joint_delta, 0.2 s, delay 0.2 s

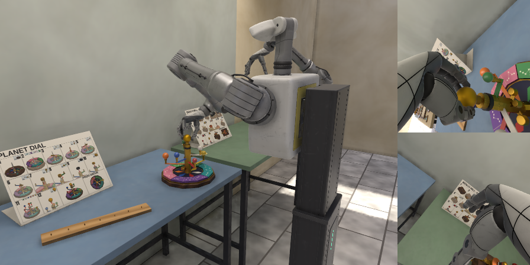R joints -8 90 57 122 98 -100 31, 409 -526 521, 0 0 -100, 100 0 0, 104, tips 9 -10 133, 25 112 135, 7 113 135, -11 113 131. L joints 112 8 -108 99 89 -99 129, 552 -53 219, -11 46 -88, -87 -47 -14, 34, tips 14 -25 134, 26 -75 136, 7 -75 135, -11 -46 61. Torso joints 790. Base. Camera -329 1010 611, 58 -77 -26, -80 -60 -1

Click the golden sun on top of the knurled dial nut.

R500499501501500499501500t500500500 L503502503501502498499486t500495499i500502500m500503499r500501503 B500500500
